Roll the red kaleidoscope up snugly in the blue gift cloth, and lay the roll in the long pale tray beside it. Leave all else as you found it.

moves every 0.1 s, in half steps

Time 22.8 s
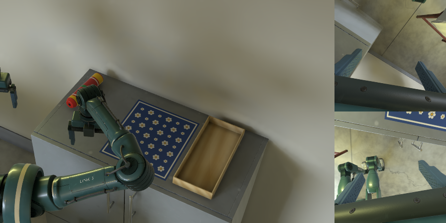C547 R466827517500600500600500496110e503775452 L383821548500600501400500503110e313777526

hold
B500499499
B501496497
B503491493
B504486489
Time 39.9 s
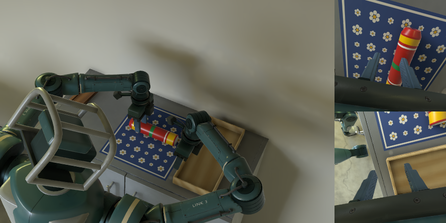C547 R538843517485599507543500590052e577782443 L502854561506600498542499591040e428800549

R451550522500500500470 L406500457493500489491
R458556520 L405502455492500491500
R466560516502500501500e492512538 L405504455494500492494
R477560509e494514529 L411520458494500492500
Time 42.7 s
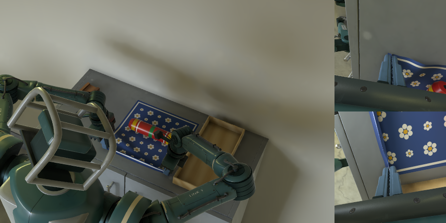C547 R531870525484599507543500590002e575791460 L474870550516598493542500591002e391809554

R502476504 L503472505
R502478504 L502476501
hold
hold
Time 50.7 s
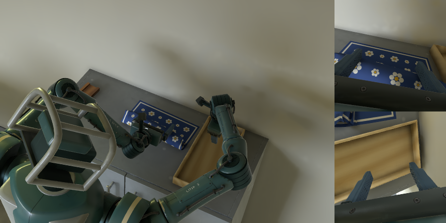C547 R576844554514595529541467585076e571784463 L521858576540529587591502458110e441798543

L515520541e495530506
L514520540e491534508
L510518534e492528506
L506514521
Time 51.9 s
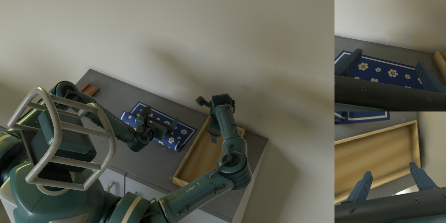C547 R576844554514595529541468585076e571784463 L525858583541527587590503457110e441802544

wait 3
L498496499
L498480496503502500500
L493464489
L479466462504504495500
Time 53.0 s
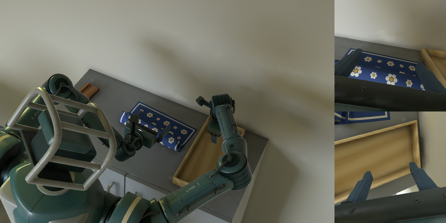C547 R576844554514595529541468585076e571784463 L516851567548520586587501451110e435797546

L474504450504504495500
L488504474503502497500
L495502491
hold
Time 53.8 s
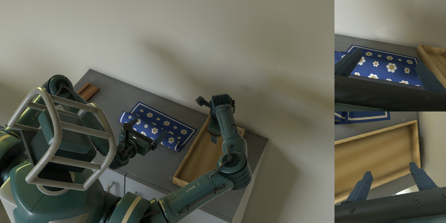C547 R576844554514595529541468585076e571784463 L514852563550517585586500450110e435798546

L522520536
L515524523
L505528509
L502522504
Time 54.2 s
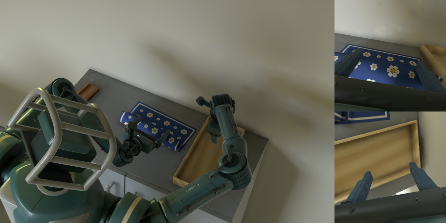C547 R576844554514595529541468585076e571784463 L517857568550517585586500450110e437801546

L504512508e493522505
L507514516e489526507
L512516526e493524505
L517516532
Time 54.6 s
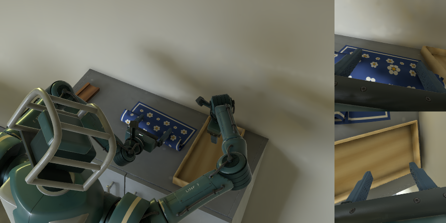C547 R576844554514595529541468585076e571784463 L519857571550515585586499450110e436805546

L518516535
L515516533
L511518527
L509510518
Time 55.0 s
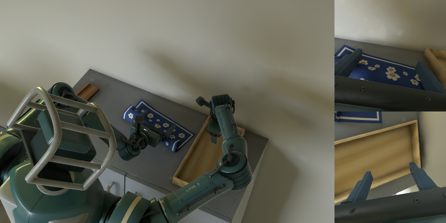C547 R576844554514595529541468585076e571783463 L523858578550516585586501450110e437806546

L502504510
L497486503
L492468494
R500500500 L478464461
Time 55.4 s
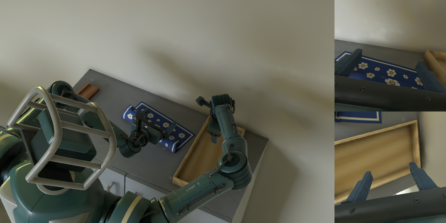C547 R576844554514595529541468585076e571783463 L523855578550517585586500450110e436804547

L462476433e485474506
L462490433e493482502
L471496453
L485500474
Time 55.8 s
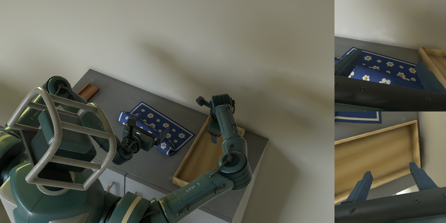C547 R576844554514595529541468585076e571783463 L516852566550517585586500449110e434800547

hold
hold
hold
L500500500
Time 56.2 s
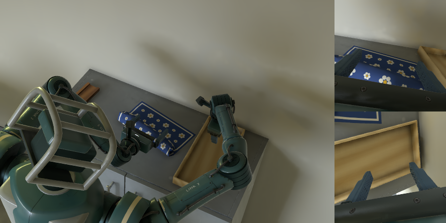C547 R576844554514595529541468585076e571783463 L515852565550517585586500450110e434801547

hold
hold
hold
hold
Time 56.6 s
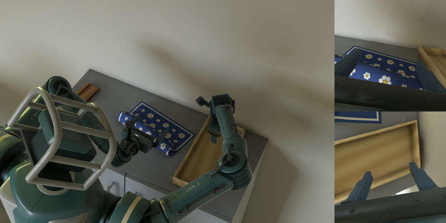C547 R576844554514595529541468585076e571783463 L515852565550517585586500450110e434801547

L499500502500502500500
L495504503500506500500
L489510504500512500500
L485516506500516500500
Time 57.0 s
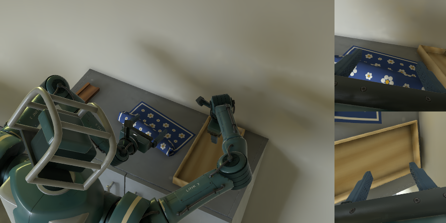C547 R576844554514595529541468585076e571783463 L514853565553517583584500446110e431800548

L484520507500518500500e462506515
L489522504500512500500e469522513
L496522502500506500500e481528508
L500512500e492518504
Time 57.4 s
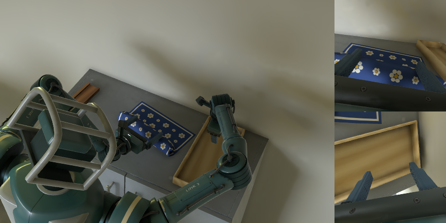C547 R576844554514595529541467585076e571784463 L512857566561516578579499439110e425803551

L500508500e496508502
hold
hold
hold
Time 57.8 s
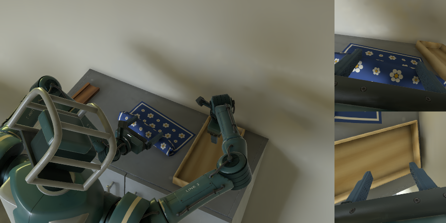C547 R576844554514595529541468585076e571784463 L512857566561516578579499439110e425804551

hold
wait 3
L503510503
L506512508
L511514515
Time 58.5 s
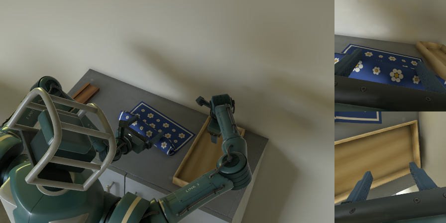C547 R576844554514595529541467585076e571784463 L513857568561515578579499439110e425805551

L515514520
L515514520
L512514517
L507514511
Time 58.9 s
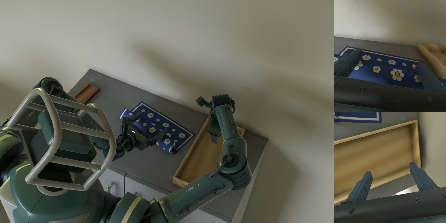C547 R576844554514595529541467585076e571784463 L516857571561515578579499438110e426805551

hold
hold
hold
L501514506
L507514514
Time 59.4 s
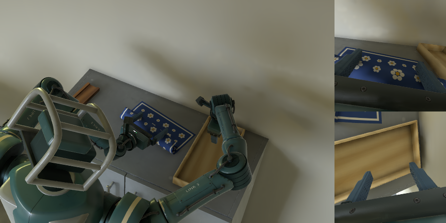C547 R576844554514595529541467585076e571784463 L517857572561515578579499438110e427806550

L513516521
L518516528
L520518532
L523520532
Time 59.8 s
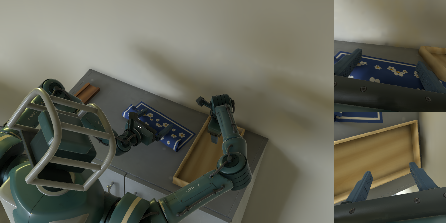C547 R576844554514595529541467585076e571784463 L521857578561515578579499438110e428806550

L521520531
L517520527
L512518520
L507518514
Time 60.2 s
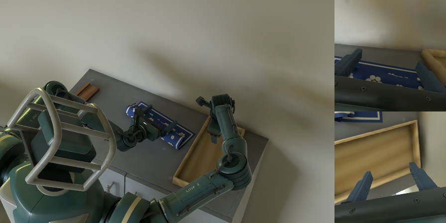C547 R576844554514595529541467585076e571784463 L525858583561516578579499438110e431808549

L502518507
hold
L497516500
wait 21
L501516506
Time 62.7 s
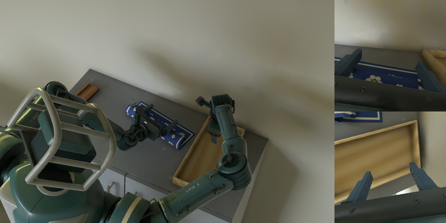C547 R576844554514595529541467585076e571784463 L526858584561516578579499439110e431808549

L505516512
L509516515e512504495
L509512515
L505508512
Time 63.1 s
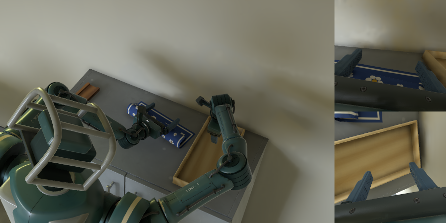C547 R576844554514595529541467585076e571783463 L528858586561516578579499439110e433808548

L502502507500500503500
L500488500
L495472493
L479464472
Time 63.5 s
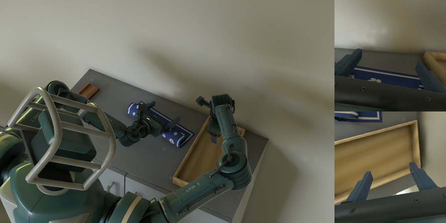C547 R576845554514595529541468585076e571784463 L528856587561517578579500438110e432806548

L460470451
L453482438e475474508
L451492437
L461498450
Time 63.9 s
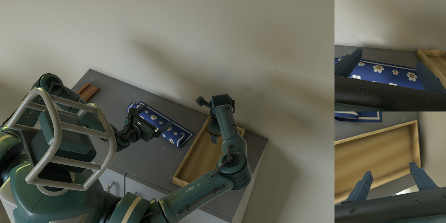C547 R576845554514595529541468585076e571784463 L519852575561517578579500438110e426801550

L473498467
L487500484
hold
hold
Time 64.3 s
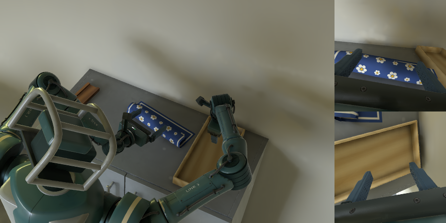C547 R576844554514595529541468585076e571784463 L515852570561517578579500438110e425800551

hold
L511502512
L521506525
L526514534
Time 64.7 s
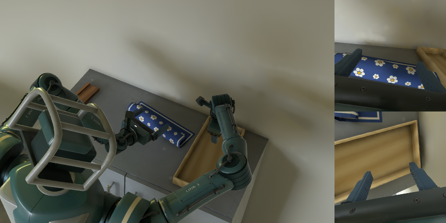C547 R576844554514595529541468585076e571784463 L518852574561517578579500439110e426801551

L525520533
L516526521
L508526509
L505520504
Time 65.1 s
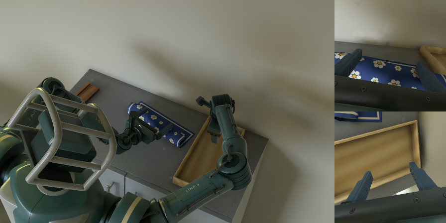C547 R576844554514595529541468585076e571784463 L521857578561516578579500439110e428805550

L508512509
L514512517e511504496
L520514526e518504494
L523516532
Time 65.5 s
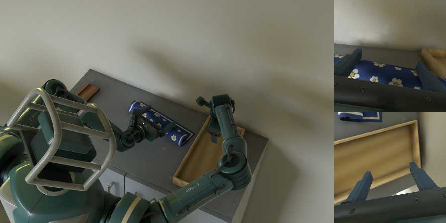C547 R576844554514595529541467585076e571784463 L525857582561516578579499439110e430806549

L526516537
L528522538
L529518540
L527518540
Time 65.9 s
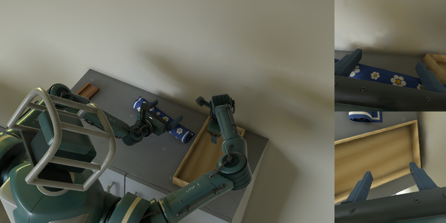C547 R576844554514595529541467585076e571784463 L531858591561516578579499438110e435809547

L524518537
L520516529
L513514521
L507512514e503518497
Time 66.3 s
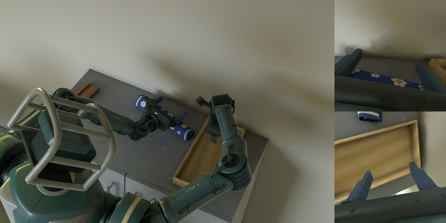C547 R576844554514595529541467585076e571784463 L535858596561517578579500439110e438812545

L504510508e497522500
hold
hold
hold
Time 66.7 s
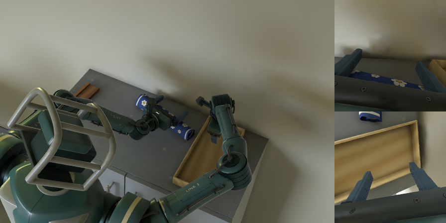C547 R576844554514595529541468585076e571784463 L536858597561517578579499439110e438814545

L499486502
L495464506499500502500
L477438515496500505500
R496500502 L452434520491500508500
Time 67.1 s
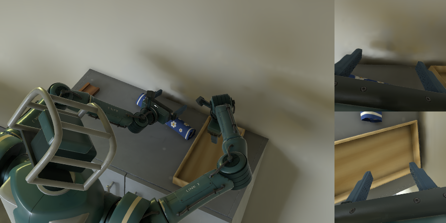C547 R576844554514595529541468585076e571784463 L533850599560520577579500439110e435808547

R480500512500504500500 L423450525484502513500e426420527
R460502524499506502500 L403474527479502516500
R433504538497510500500 L393486529478502518500
R413506550497514500500 L392490528478502518500
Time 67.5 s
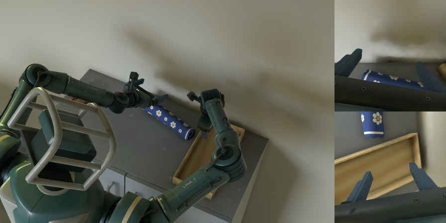C547 R566845560515595527546469583076e567783469 L513844604558538572578500437110e417793552

R403506558499516502500e440494573 L390488526478502518500e408448502
R402506556497516503500e433496572 L390488526478502518500e407458496
R405504556496514502500e429502571 L390488526478502518500e410470490
R405506556496514502500e423510569 L390488526479502519500e414480489
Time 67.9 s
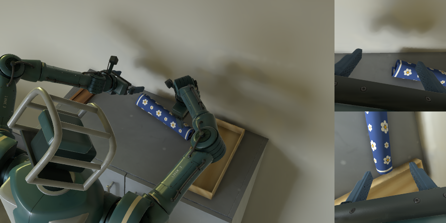C547 R545846572517596524555471578076e554783484 L490841609553555564577500436110e398784551

R405506556499514502500 L392488525478502518500e416492488
R407506553499514502500 L398488523479502516500e422506488
R426504543499512502500 L418492518483502514500e440518492
R446504531499508502500 L443496510488502511500
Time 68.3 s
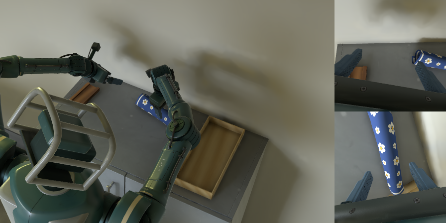C547 R528847582518596521563473573076e536787497 L471839613548568555576499435110e382784549

R473502517500504500500 L469498506492502506500
hold
hold
hold
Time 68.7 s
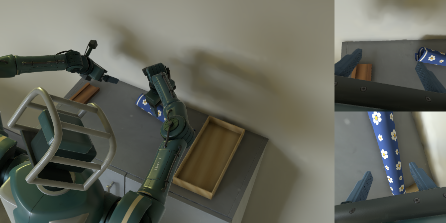C547 R526847583518596520564473572076e532788499 L469839614547571553576499434110e379785548

hold
hold
R505514504501500498497
R508532509501500498494
R513552513
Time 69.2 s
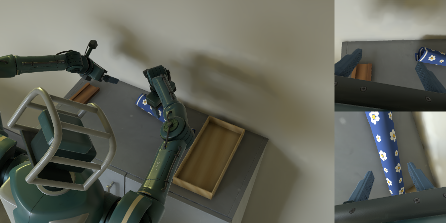C547 R527851584519596521563472572070e532790500 L469839614547571553576499435110e379785548

R514562514501500498500
R514562514
R510554513
R507542511
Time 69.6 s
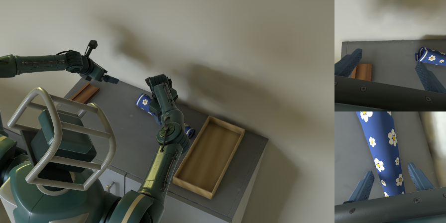C547 R529863587519596521563471572070e530799502 L469839614547571553576499435110e379785548

R506532508
R505518504
hold
hold
R500504500500500500460
